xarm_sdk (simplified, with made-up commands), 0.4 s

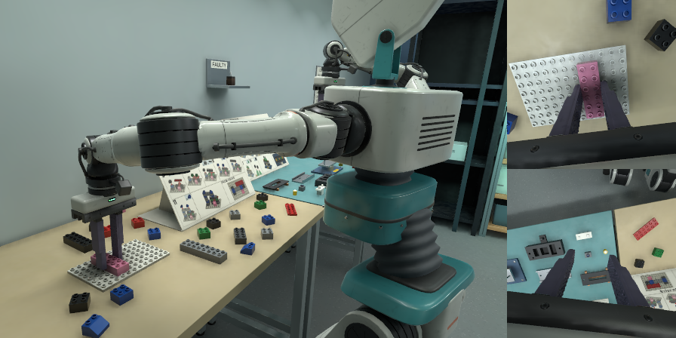R 428 -263 293, 1 0 -100, 0 100 0, 57. L 375 560 26, 0 0 -100, -31 95 0, 30. Base. Camera -365 770 438, 73 -63 -25, -64 -76 4
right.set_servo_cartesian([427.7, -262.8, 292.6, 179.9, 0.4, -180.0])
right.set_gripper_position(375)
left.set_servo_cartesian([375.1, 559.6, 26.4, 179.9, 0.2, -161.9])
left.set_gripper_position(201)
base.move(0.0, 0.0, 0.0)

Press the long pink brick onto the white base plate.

right.set_servo_cartesian([430.0, -260.2, 292.7, 180.1, 0.1, -180.0])
left.set_servo_cartesian([374.4, 558.8, 25.4, 180.4, 0.7, -161.9])
left.set_gripper_position(288)
